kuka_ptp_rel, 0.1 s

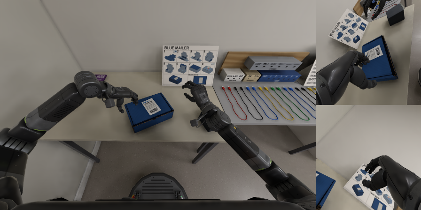R joints 13 41 -28 116 -26 -15 66, 523 -151 1003, 79 35 -50, 45 20 87, 26, tips 15 26 125, 24 67 125, 6 67 125, -10 41 66, -22 39 60. L joints 51 49 -46 118 66 -74 8, 435 145 976, 1 -1 -100, -67 74 -1, 62, tips 15 -8 125, 21 -85 125, 4 -85 125, -13 -86 122, -28 -89 109. Torso joints 322. Base. Head 0 49. Camera 80 0 1410, 64 0 -76, 0 -100 0

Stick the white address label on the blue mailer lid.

R: GRIP(25.5)
L: PTP_REL {A1 -0.98, A2 3.82, A3 2.06, A4 0.81, A5 3.37, A6 0.79, A7 -2.13}
